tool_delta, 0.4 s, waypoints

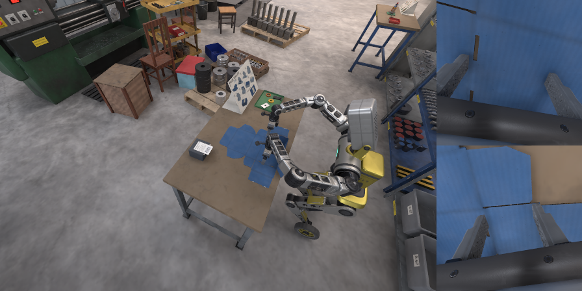R 410 1049 946, -4 100 -8, 37 9 92, 60. L 352 1066 720, 0 100 0, 44 0 90, 104. Base. Camera 1081, 1 79 61, 100 -2 0

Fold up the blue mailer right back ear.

R525514520498500509500 L501499515501499500501 B500500500
